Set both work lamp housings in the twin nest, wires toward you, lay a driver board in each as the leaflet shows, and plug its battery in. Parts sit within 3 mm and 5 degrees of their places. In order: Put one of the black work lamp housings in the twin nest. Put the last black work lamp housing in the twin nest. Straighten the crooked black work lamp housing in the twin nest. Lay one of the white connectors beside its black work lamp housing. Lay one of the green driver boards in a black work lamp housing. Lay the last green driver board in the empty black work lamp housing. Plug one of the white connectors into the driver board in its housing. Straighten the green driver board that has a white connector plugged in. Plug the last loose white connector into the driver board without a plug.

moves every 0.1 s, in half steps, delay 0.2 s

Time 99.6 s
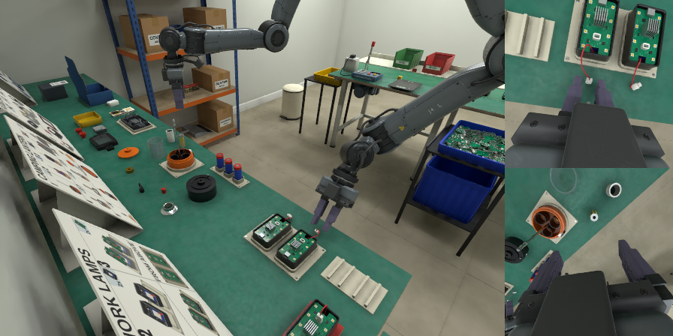C536 R431595484499600500479500598094e516543514 L546638372463586465429499571025e621526371

L498498494529500473500
L500500496517500483500
L500500498508498494500
hold
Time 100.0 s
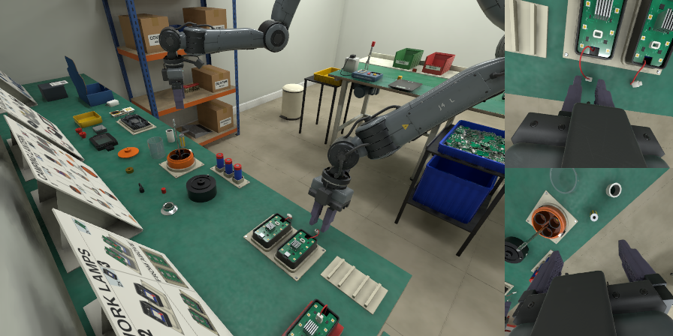C536 R431595484498600500479500598094e516543514 L546637371481597483429499571025e619524366

hold
L500502500500500500500
hold
L498502500506502494500
L496504498515506483500
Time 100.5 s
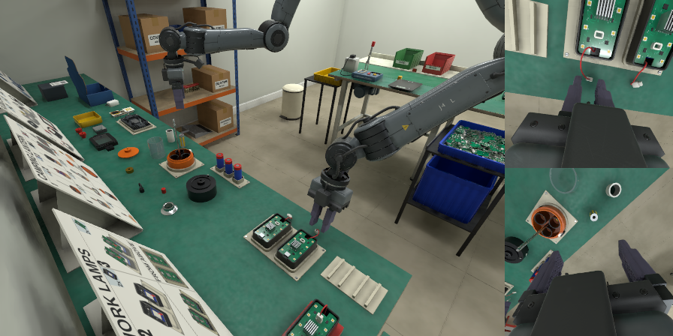C536 R431595484499600500479500598094e516543514 L546637371482597484429499570025e619525366

L494506496523508473500e458532506
L494508494529510469500
L494508494531510467500
L496508496529510467500
